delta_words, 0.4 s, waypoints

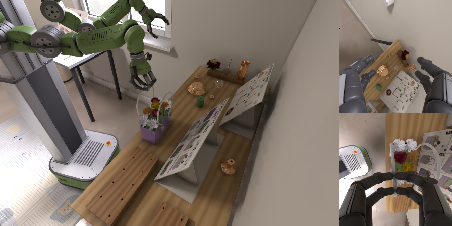R -106 513 685, 12 99 -4, 89 -12 -44, 1, tips 18 -10 130, 18 6 131, -18 7 131, -18 -9 131. L -49 435 1227, 61 74 27, 67 -67 31, 95, tips 18 56 147, 18 -55 147, -18 -55 147, -18 56 147. Base. Camera 1535, 1 70 71, 100 -2 0

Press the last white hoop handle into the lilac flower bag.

R left 1 down 15 close 1t500508494i500487492m500486492r500515490 L right 0 tipaway 0 open 1t500500500i500499500m500500500r500500500 B500500500
